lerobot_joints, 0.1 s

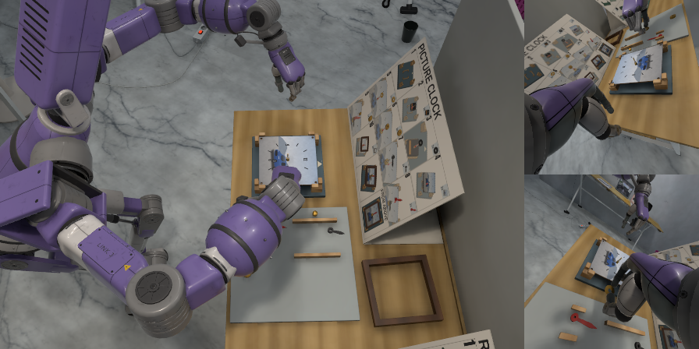R joints 143 54 -113 98 124 -51 -40, 539 -160 72, 0 0 -100, 32 95 0, 7, tips 18 31 107, 18 61 108, 6 44 65, -10 43 57. L joints 113 43 -68 81 96 -69 -27, 616 151 77, 0 0 -100, -49 87 0, 16, tips 15 -25 125, 15 -68 125, 6 -43 74, -10 -41 66. Torso joints 304. Base. Camera 441 -651 1043, 6 50 -86, 98 -18 -4
{"right_j1.pos": 143.5, "right_j2.pos": 53.7, "right_j3.pos": -113.3, "right_j4.pos": 97.6, "right_j5.pos": 123.5, "right_j6.pos": -50.7, "right_j7.pos": -40.3, "right_grip.pos": 7, "right_thumb_x.pos": 17.8, "right_thumb_y.pos": 31.1, "right_thumb_z.pos": 106.8, "right_index_x.pos": 18.0, "right_index_y.pos": 61.1, "right_index_z.pos": 108.0, "right_middle_x.pos": 6.4, "right_middle_y.pos": 44.4, "right_middle_z.pos": 64.6, "right_ring_x.pos": -10.0, "right_ring_y.pos": 42.6, "right_ring_z.pos": 57.2, "left_j1.pos": 113.0, "left_j2.pos": 43.3, "left_j3.pos": -67.7, "left_j4.pos": 80.9, "left_j5.pos": 95.8, "left_j6.pos": -69.2, "left_j7.pos": -26.9, "left_grip.pos": 16, "left_thumb_x.pos": 15.0, "left_thumb_y.pos": -25.2, "left_thumb_z.pos": 124.5, "left_index_x.pos": 14.7, "left_index_y.pos": -68.3, "left_index_z.pos": 125.4, "left_middle_x.pos": 5.9, "left_middle_y.pos": -43.4, "left_middle_z.pos": 74.4, "left_ring_x.pos": -9.7, "left_ring_y.pos": -40.7, "left_ring_z.pos": 66.0, "t1.pos": 304.1, "forward.pos": 0.0, "left.pos": 0.0, "turn_left.pos": 0.0}

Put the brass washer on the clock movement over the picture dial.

{"right_j1.pos": 144.6, "right_j2.pos": 45.0, "right_j3.pos": -114.5, "right_j4.pos": 95.5, "right_j5.pos": 120.9, "right_j6.pos": -45.5, "right_j7.pos": -29.1, "right_grip.pos": 0, "right_thumb_x.pos": 17.6, "right_thumb_y.pos": 33.3, "right_thumb_z.pos": 105.4, "right_index_x.pos": 18.9, "right_index_y.pos": 56.4, "right_index_z.pos": 106.0, "right_middle_x.pos": 6.3, "right_middle_y.pos": 44.4, "right_middle_z.pos": 64.5, "right_ring_x.pos": -10.0, "right_ring_y.pos": 42.6, "right_ring_z.pos": 57.0, "left_j1.pos": 112.9, "left_j2.pos": 43.3, "left_j3.pos": -67.7, "left_j4.pos": 80.8, "left_j5.pos": 95.8, "left_j6.pos": -69.1, "left_j7.pos": -27.0, "left_grip.pos": 16, "left_thumb_x.pos": 15.3, "left_thumb_y.pos": -25.9, "left_thumb_z.pos": 124.6, "left_index_x.pos": 14.4, "left_index_y.pos": -68.0, "left_index_z.pos": 125.3, "left_middle_x.pos": 5.8, "left_middle_y.pos": -43.6, "left_middle_z.pos": 74.7, "left_ring_x.pos": -9.7, "left_ring_y.pos": -40.7, "left_ring_z.pos": 66.1, "t1.pos": 304.8, "forward.pos": 0.0, "left.pos": 0.0, "turn_left.pos": 0.0}
